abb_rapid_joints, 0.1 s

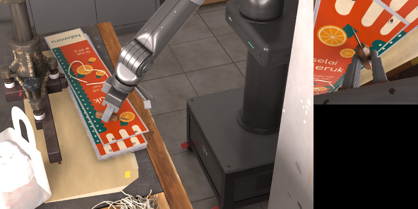R joints -55 55 -30 80 1 39 73, 680 361 55, 38 -20 -90, 56 83 5, 20. Camera 827 1472 996, -19 -75 -63, -96 28 -4
MoveAbsJ [-54.8,54.5,-29.9,79.6,1.2,39.4,72.5], vmax, fine, tool0;
g_MoveTo 20.2;

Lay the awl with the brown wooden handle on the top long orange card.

MoveAbsJ [-55.3,53.3,-31.1,83.8,1.6,37.6,74.4], vmax, fine, tool0;
g_MoveTo 10.6;
